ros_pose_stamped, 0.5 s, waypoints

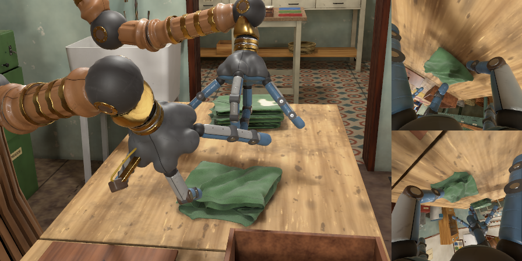R 559 -366 129, 33 62 -72, -12 78 62, 87, tips 0 -54 179, 145 0 159, 0 53 179, -146 0 157. L 660 -88 109, -10 -43 -90, 23 87 -44, 71, tips 0 45 179, 146 0 157, 0 -46 179, -142 0 162. Camera 611 -1205 500, -5 94 -34, 100 4 -3
right_pose: {position: {x: 0.5588, y: -0.3656, z: 0.1293}, orientation: {x: -0.001, y: 0.926, z: 0.333, w: 0.178}}
right_gripper: {position: 0.0872}
right_thumb: {thumb_x: 0.0000, thumb_y: -0.0537, thumb_z: 0.1791}
right_index: {index_x: 0.1449, index_y: 0.0000, index_z: 0.1586}
right_middle: {middle_x: -0.0001, middle_y: 0.0531, middle_z: 0.1790}
right_ring: {ring_x: -0.1462, ring_y: 0.0000, ring_z: 0.1570}
left_pose: {position: {x: 0.6602, y: -0.0878, z: 0.1092}, orientation: {x: -0.124, y: -0.966, z: 0.225, w: 0.024}}
left_gripper: {position: 0.0714}
left_thumb: {thumb_x: 0.0000, thumb_y: 0.0454, thumb_z: 0.1787}
left_index: {index_x: 0.1462, index_y: -0.0001, index_z: 0.1572}
left_middle: {middle_x: 0.0000, middle_y: -0.0456, middle_z: 0.1792}
left_ring: {ring_x: -0.1415, ring_y: -0.0001, ring_z: 0.1616}

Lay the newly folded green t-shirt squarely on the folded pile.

right_pose: {position: {x: 0.5617, y: -0.3730, z: 0.1291}, orientation: {x: 0.024, y: 0.914, z: 0.364, w: 0.180}}
right_gripper: {position: 0.1197}
right_thumb: {thumb_x: 0.0000, thumb_y: -0.0696, thumb_z: 0.1791}
right_index: {index_x: 0.1464, index_y: 0.0000, index_z: 0.1572}
right_middle: {middle_x: -0.0001, middle_y: 0.0699, middle_z: 0.1791}
right_ring: {ring_x: -0.1463, ring_y: 0.0000, ring_z: 0.1578}
left_pose: {position: {x: 0.6594, y: -0.1110, z: 0.0974}, orientation: {x: -0.126, y: -0.962, z: 0.239, w: 0.032}}
left_gripper: {position: 0.0708}
left_thumb: {thumb_x: 0.0000, thumb_y: 0.0451, thumb_z: 0.1787}
left_index: {index_x: 0.1471, index_y: -0.0001, index_z: 0.1570}
left_middle: {middle_x: 0.0000, middle_y: -0.0447, middle_z: 0.1792}
left_ring: {ring_x: -0.1465, ring_y: -0.0001, ring_z: 0.1576}
